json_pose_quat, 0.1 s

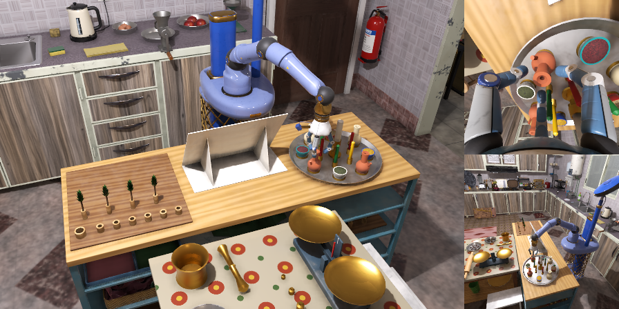R 654 141 107, 6 -4 -100, -70 71 -6, 52, tips 0 -34 147, 29 17 146, -29 17 146. Base. Camera 1938 -689 1176, -76 27 -59, 33 94 0
{"arm": {"position": [0.654, 0.141, 0.107], "rotation": [0.019, -0.378, 0.925, -0.027], "gripper": 0.052, "thumb": [0.000, -0.034, 0.147], "index": [0.029, 0.017, 0.146], "middle": [-0.029, 0.017, 0.146]}, "base": [0.000, 0.000, 0.000]}

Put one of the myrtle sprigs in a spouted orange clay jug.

{"arm": {"position": [0.654, 0.138, 0.148], "rotation": [0.018, -0.370, 0.929, -0.028], "thumb": [0.000, -0.034, 0.146], "index": [0.030, 0.017, 0.146]}}
